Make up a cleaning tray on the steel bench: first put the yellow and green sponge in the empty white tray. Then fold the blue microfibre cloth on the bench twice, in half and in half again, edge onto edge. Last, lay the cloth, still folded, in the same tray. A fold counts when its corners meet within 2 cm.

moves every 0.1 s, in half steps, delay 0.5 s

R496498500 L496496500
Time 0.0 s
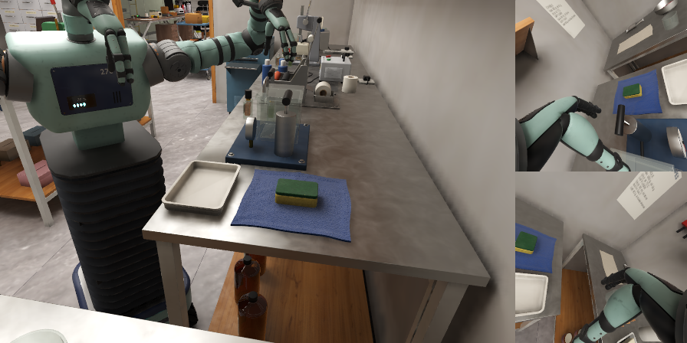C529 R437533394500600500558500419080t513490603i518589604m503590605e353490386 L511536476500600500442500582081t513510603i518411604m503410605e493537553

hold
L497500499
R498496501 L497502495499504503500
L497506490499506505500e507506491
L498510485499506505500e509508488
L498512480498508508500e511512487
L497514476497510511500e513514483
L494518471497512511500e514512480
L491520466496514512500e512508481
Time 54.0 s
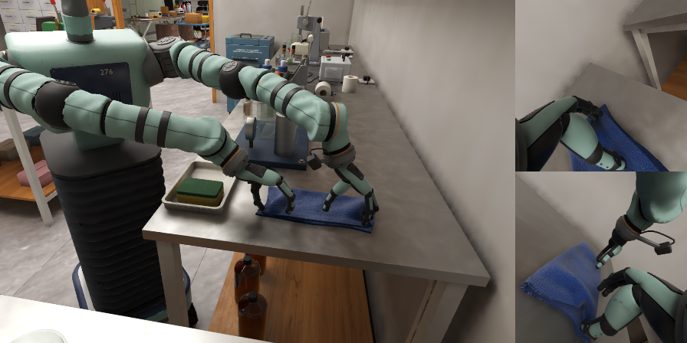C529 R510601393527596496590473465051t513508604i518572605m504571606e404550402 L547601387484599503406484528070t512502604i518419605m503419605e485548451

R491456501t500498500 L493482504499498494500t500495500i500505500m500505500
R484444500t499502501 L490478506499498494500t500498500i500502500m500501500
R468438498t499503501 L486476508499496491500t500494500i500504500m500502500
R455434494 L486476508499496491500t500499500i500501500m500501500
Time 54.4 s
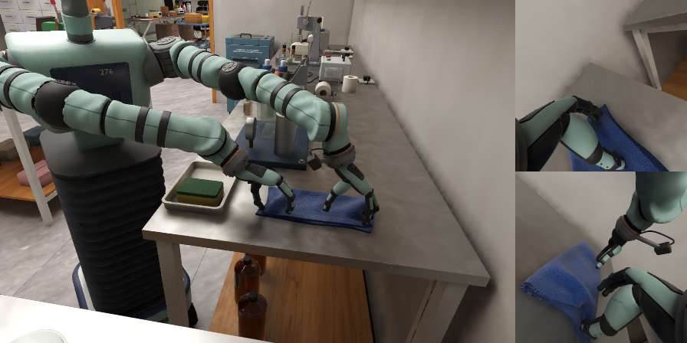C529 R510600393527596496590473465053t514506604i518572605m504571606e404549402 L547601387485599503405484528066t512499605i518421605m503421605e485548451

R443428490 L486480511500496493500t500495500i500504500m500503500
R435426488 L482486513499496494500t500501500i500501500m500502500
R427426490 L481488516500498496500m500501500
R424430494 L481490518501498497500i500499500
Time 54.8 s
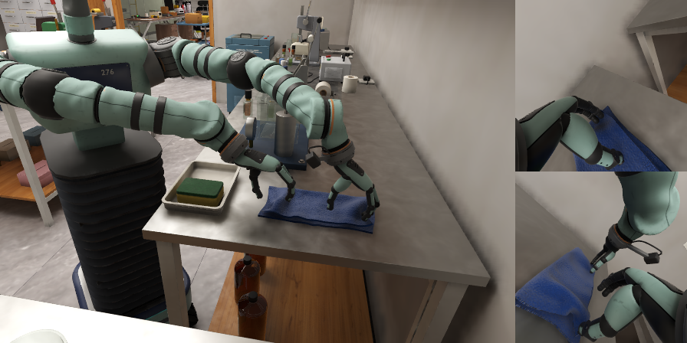C529 R507590392528596496589472465054t513505604i518572605m504571606e400541396 L547598387490599502404490526058t512495604i517425605m503425605e491540457

R420434499 L479492519499498498500
R417438501 L479494519499498498500
R414442500 L481496518499498498500
R412444501 L480496517501498497500
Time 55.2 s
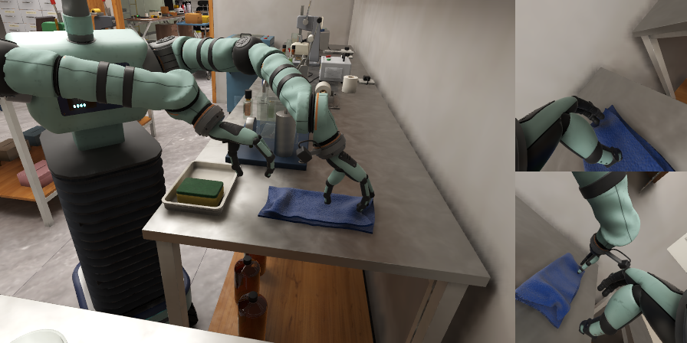C529 R494574390529596496589472465052t513507605i518572605m504571606e388526385 L544595390495600502403495523053t512493605i517428605m503427605e494533462

R411446504 L480494517501498497500
R411446504 L482494517499498498500
R417448505 L483494515499498498500
R423452504 L485496514501498497500
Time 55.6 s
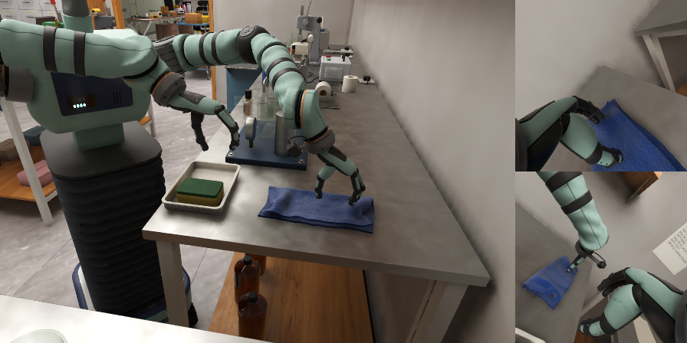C529 R476561389529596496589472465052t513507605i518572605m504571606e372514377 L541594394497600501402497522055t512494605i517427605m503427605e496528468

R438462502 L487498513
R457472502 L490496511
R478484502 L494496506500498500500
hold
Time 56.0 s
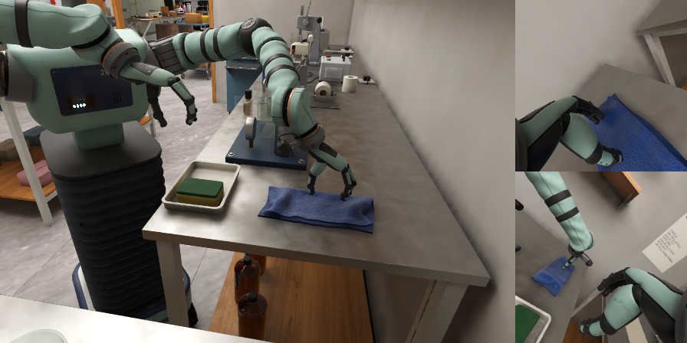C529 R458549390529596496589472465052t513507605i518572605m504571606e354506375 L537594397499600500402499520055t512494605i517427605m503427605e497524471

hold
hold
hold
hold
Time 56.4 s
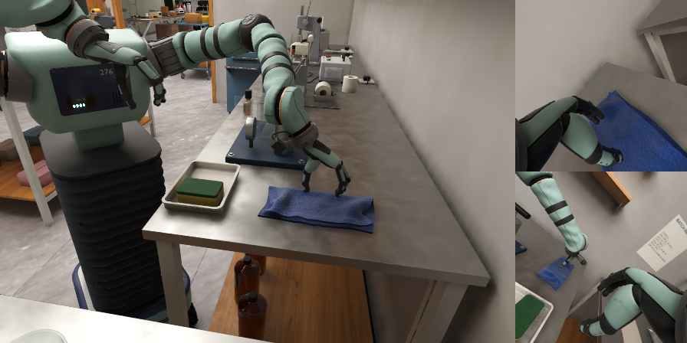C529 R448543390528596496589472465052t513507605i518572605m504571606e344503375 L535594399500600500402500519055t512494605i517427605m503427605e497523472

R498496504
L499496503
hold
hold
L497496502
